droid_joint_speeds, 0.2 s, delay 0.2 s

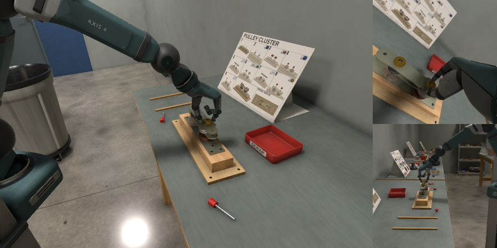R joints 64 19 106 18 0, 326 -506 130, 0 0 -100, 44 -90 0, 12, tips 15 28 125, 15 67 125, 7 43 74. Torso joints 580. Base. Camera -321 -594 505, 84 20 -51, 19 -98 -7

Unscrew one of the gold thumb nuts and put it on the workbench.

[0.00, 0.00, 0.00, 0.00, 0.00, 1.00, 0.012, 0.144, -0.049, 0.019, -0.108, -0.049, 0.000, -0.001, -0.016, 0.000, 0.000, 0.000, 0.00]
